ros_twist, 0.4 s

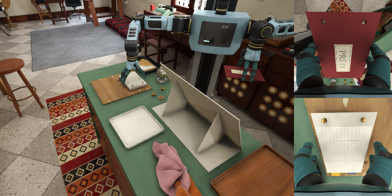R 374 -460 38, -1 0 -100, 72 -69 0, 112, tips 19 -77 125, 19 77 125, -19 77 125, -19 -77 124. L 354 163 174, 0 0 -100, 100 4 0, 112, tips 18 70 128, 19 -69 129, -19 -69 129, -19 70 128. Base. Camera 1245 -102 621, -75 -23 -62, -29 96 0

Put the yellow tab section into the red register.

right_twist: {linear: {x: 0.002, y: 0.001, z: 0.077}, angular: {x: 0.00, y: 0.00, z: 0.00}}
right_gripper: {position: 0.112}
right_thumb: {thumb_x: 0.000, thumb_y: 0.000, thumb_z: 0.000}
right_index: {index_x: 0.000, index_y: 0.000, index_z: 0.000}
right_middle: {middle_x: 0.000, middle_y: 0.000, middle_z: 0.000}
right_ring: {ring_x: 0.000, ring_y: 0.000, ring_z: 0.000}
left_twist: {linear: {x: 0.000, y: 0.000, z: 0.000}, angular: {x: 0.00, y: 0.00, z: 0.00}}
left_gripper: {position: 0.108}
left_thumb: {thumb_x: 0.000, thumb_y: 0.000, thumb_z: 0.000}
left_index: {index_x: 0.000, index_y: 0.000, index_z: 0.000}
left_middle: {middle_x: 0.000, middle_y: 0.000, middle_z: 0.000}
left_ring: {ring_x: 0.000, ring_y: 0.000, ring_z: 0.000}
cmd_vel: {linear: {x: 0.000, y: 0.000}, angular: {z: 0.000}}
